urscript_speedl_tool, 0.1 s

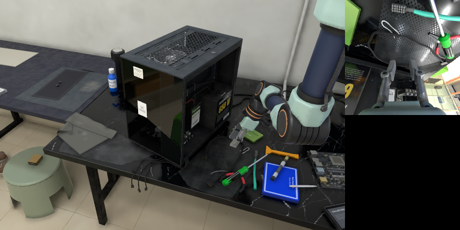R 244 711 843, -36 93 4, -9 1 -100, 34. Base. Camera 789, 1 58 82, 100 -1 0

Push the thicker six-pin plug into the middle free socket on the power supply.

speedl(in_tool([-0.060, 0.038, 0.019, -0.24, 0.01, -0.64]), a=5)
rq_move(166)
set_base([0.000, 0.000, 0.00])
